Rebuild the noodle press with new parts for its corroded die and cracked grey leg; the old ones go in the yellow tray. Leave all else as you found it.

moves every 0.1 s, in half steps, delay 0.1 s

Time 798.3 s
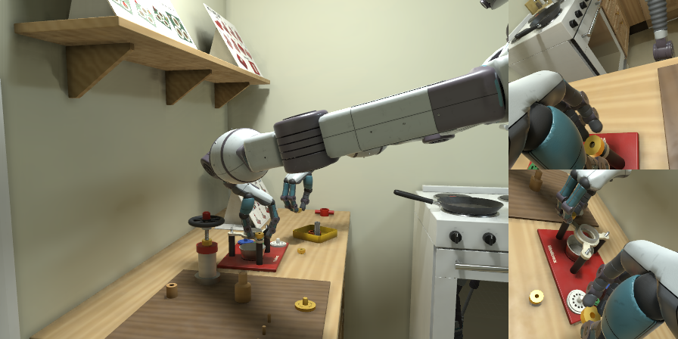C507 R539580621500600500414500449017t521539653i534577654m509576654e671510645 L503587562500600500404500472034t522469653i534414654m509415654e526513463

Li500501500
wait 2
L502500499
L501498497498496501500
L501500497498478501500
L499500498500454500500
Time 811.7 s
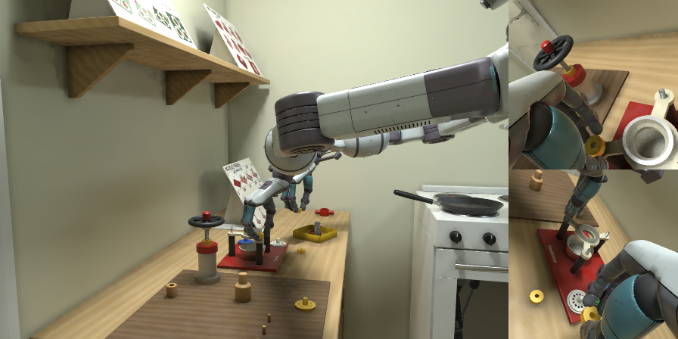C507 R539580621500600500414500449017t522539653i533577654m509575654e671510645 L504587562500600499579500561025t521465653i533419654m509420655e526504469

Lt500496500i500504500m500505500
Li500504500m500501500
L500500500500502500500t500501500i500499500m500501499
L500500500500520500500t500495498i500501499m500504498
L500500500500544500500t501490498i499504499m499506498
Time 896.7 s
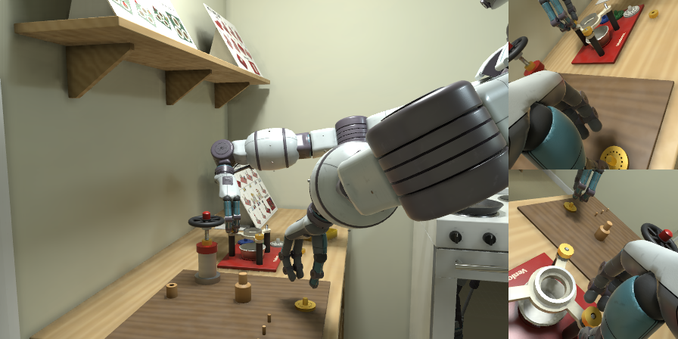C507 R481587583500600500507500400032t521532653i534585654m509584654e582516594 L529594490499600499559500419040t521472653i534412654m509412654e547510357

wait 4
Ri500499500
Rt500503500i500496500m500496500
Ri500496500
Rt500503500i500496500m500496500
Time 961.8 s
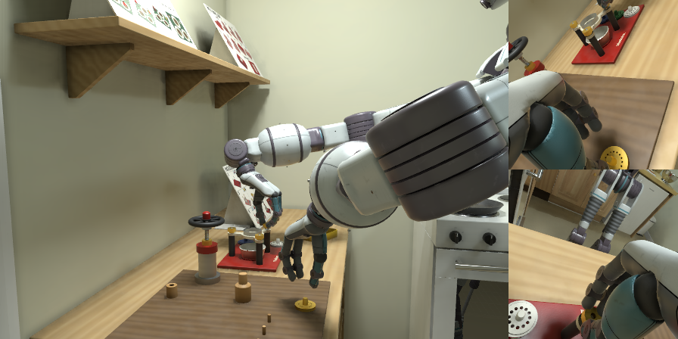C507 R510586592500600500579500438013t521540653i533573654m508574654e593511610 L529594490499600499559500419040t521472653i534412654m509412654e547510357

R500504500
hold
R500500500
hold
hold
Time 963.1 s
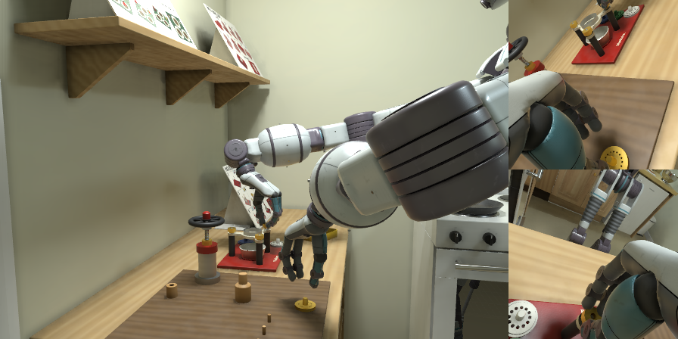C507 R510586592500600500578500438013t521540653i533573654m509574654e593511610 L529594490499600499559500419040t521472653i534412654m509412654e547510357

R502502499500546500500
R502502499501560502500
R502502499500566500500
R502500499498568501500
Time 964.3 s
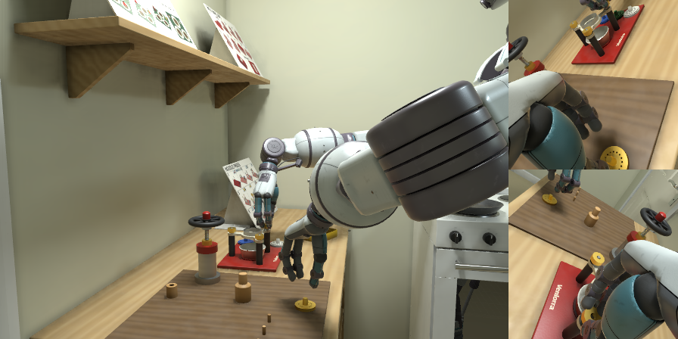C507 R510586592501600501449502414013t521540653i534573654m509574654e629519632 L529594490499600499559500419040t521472653i534412654m509412654e547510357

R504502498499570503500
R501502497499568503500
R501502497499568503500
R503502496501568502500
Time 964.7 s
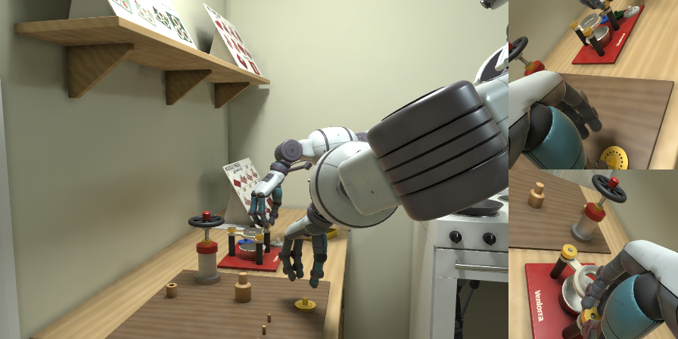C507 R510586592501600500414501450013t520540653i534573654m509575654e639518637 L529594490499600499559500419040t521472653i534412654m509412654e547510357

R503504496501570502500
R500504496501570502500
R500502496501568502500
R500502496500568500500
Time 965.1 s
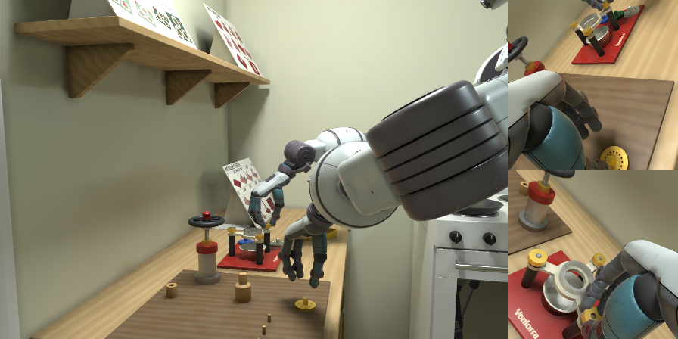C507 R510586591501600500400501498013t520541653i534573654m509575655e642520637 L529594490499600499559500419040t521472653i534412654m509412654e547510357

R500502496500570500500t503512496
R498502496503570501500
R498504496504568500500
R498502496502568499500
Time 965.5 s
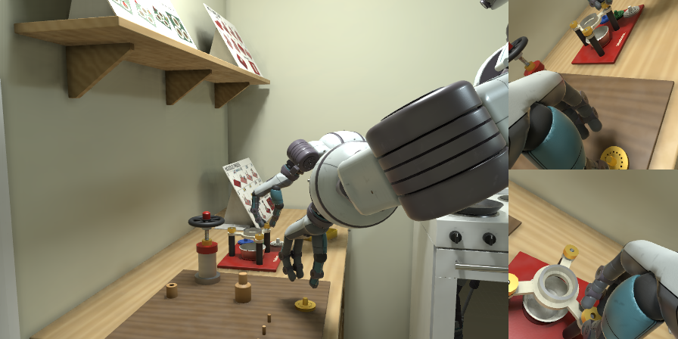C507 R510586591500600499409500541013t521541652i534573654m509575655e639525634 L529594490499600499559500419040t521472653i534412654m509412654e547510357

R498502496502570499500
R498502496504570498500
R498502496504570498500
R496504497502568499500
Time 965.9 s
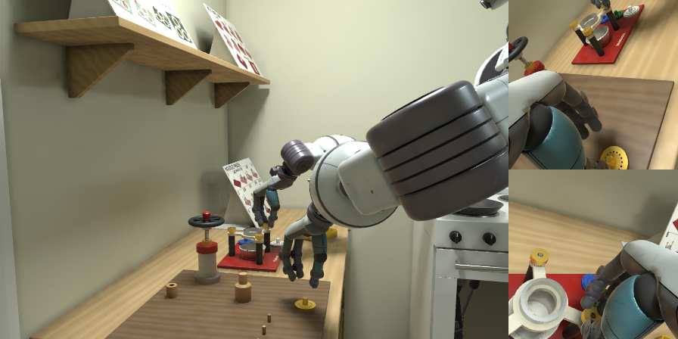C507 R510586591500600499440501580013t521541652i534574655m509575655e630532627 L529594490499600499559500419040t521472653i534412654m509412654e547510357

R496502497501554497500
R499502498503530496500
R499502498504514498500
R499502498502510499500
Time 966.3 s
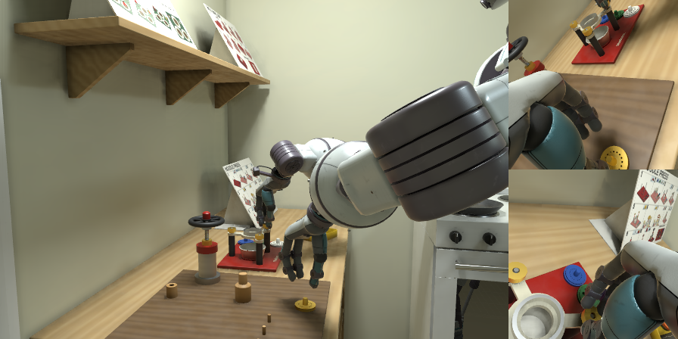C507 R510586591500600499469501595013t521541652i534574655m509575655e621538619 L529594490499600499559500419040t521472653i534412654m509412654e547510357

R499502498502510499500t503512497i498494498
R499502498502510499500
hold
R499502498499502498500
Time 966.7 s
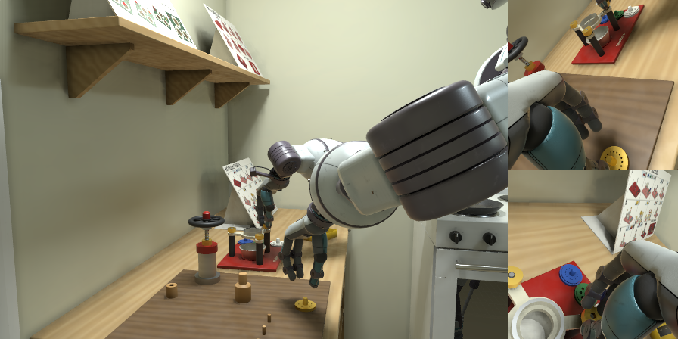C507 R510586591500600500476500597013t521541652i534574655m509575655e619539617 L529594490499600499559500419040t521472653i534412654m509412654e547510357

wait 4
Rt502509498i499495498m500494498
Rt501503499i500498499m500498499
Rt500499500i500501500m500501500
hold
Rt500499500m500501500
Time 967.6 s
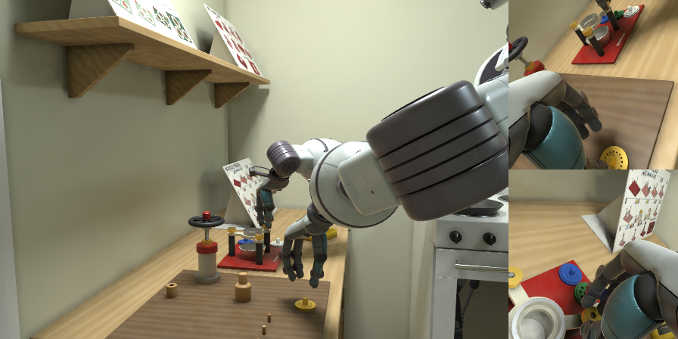C507 R510586591501600500476500597017t521539652i534576655m508577655e619539617 L529594490499600499559500419040t521472653i534412654m509412654e547510357

Rt500499500i500501500m500501500
Rt500497500i500503500m500503500
Rt500493501i499509500m500508500
Ri499510499m501508499
Ri499505500
Ri500501500m500501500
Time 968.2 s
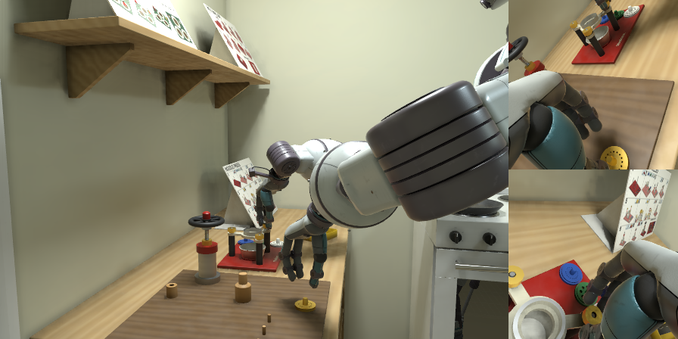C507 R510586591501600500476500597030t521534653i534584654m509584655e619539617 L529594490499600499559500419040t521472653i534412654m509412654e547510357

hold
Ri500499500m500498500
R500502500
R503502501500496500500
R503502501500476500500
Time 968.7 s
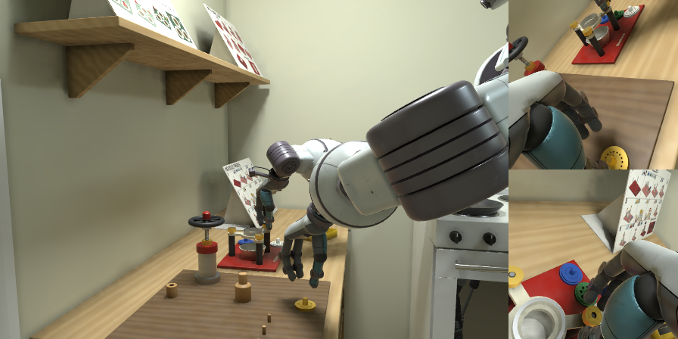C507 R510587591501600500475500597032t521532653i533584654m509584654e619539617 L529594490499600499559500419040t521472653i534412654m509412654e547510357

R503502501500450500500
R503500501498424501500e564468555
R504500503498406501500e579458563
R504498503498396501500e582454559
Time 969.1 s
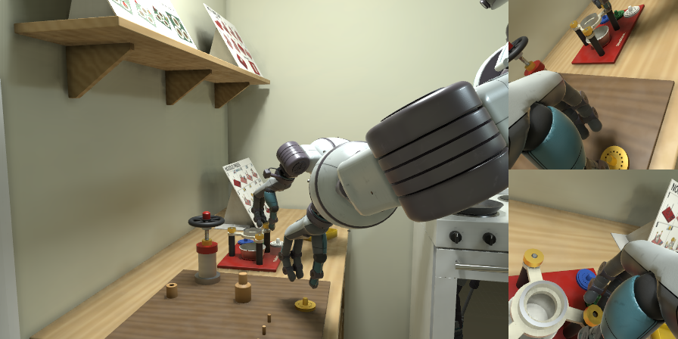C507 R510587591502600501438500579032t521532653i533584654m509584654e626535623 L529594490499600499559500419040t521472653i534412654m509412654e547510357

R501498502496396502500e573456550
R501498502495406503500e557458541
R501500502495416503500e541462531
R499498503495422503500e522454525
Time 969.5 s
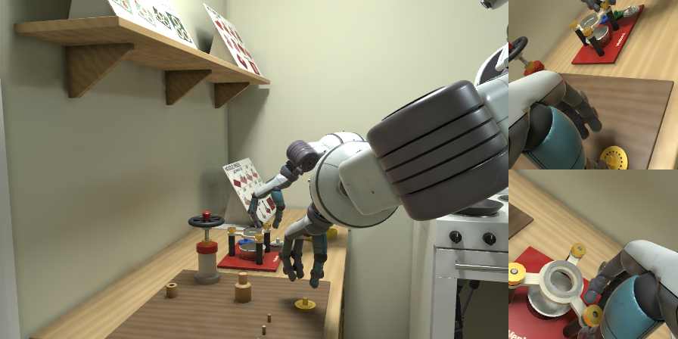C507 R511587591502600501402501518032t521532653i533584654m509584654e639526634 L529594490499600499559500419040t521472653i534412654m509412654e547510357

R499498503496430502500e503438523
R499498503496438502500e488428520
R499498503496440500500e481440512
R498496505497440499500e477464503
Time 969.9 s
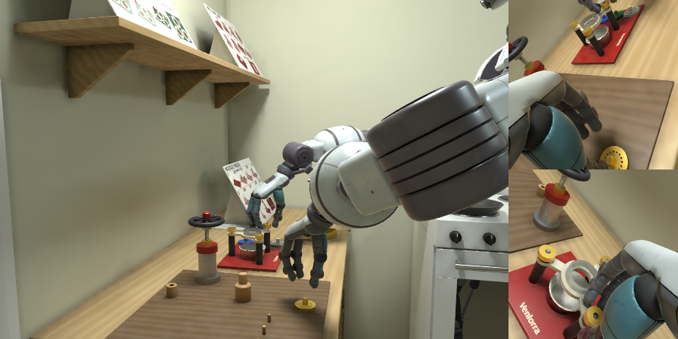C507 R510587591500600501407501464032t521532653i533584654m509584654e639511639 L529594490499600499559500419040t521472653i534412654m509412654e547510357

R497498504497440499500e474490493
R498500501497438499500e470510486
R498498501497434499500e462518479
R498500501497426499500e448520473
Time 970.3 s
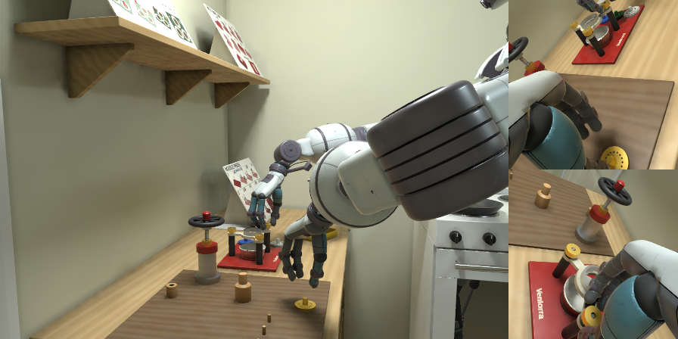C507 R510587592500600501433501426032t521532653i533584654m509584654e633512636 L529594490499600499559500419040t521472653i534412654m509412654e547510357

R498500501499420498500e434518467
R499502498499410498500e416512455
R496500497499402498500e401504443
R496498497501398497500e392494434
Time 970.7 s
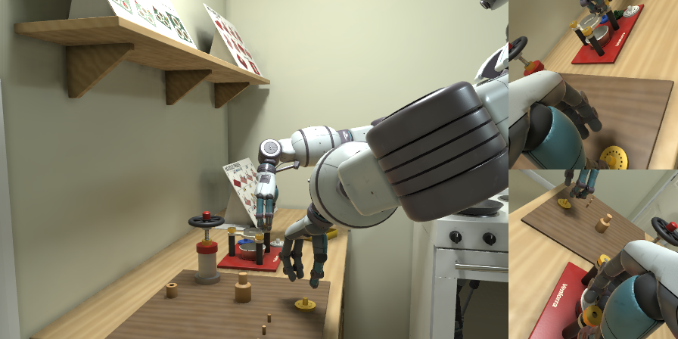C507 R510587592499600500491499400032t521532653i533584654m509584654e617514628 L529594490499600499559500419040t521472653i534412654m509412654e547510357

R499500498501396497500e391490428
R499498498503396496500e396484425
R497496499503400496500e408480430
R499498498503420496500e432482445
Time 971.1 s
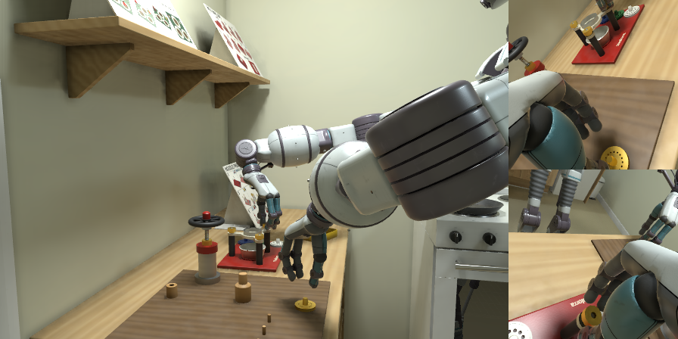C507 R510587592499600499561500421032t521532653i533584654m509584654e598512614 L529594490499600499559500419040t521472653i534412654m509412654e547510357

R500500500503446496500
R498496501504472498500
hold
hold
